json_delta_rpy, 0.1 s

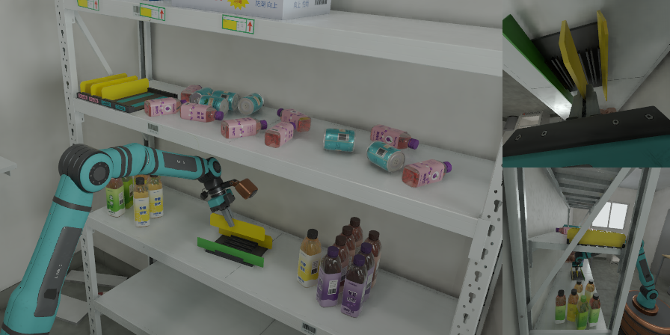R 834 -310 99, -5 -50 -86, 100 -7 -2, 3. Base. Camera -661 -961 1043, 85 33 -40, 38 -92 5

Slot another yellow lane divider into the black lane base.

{"arm": {"position": {"x": -20.8, "y": 17.4, "z": 8.0}, "rotation": {"roll": 0.0, "pitch": 1.5, "yaw": -0.6}, "grip": 0.00}}
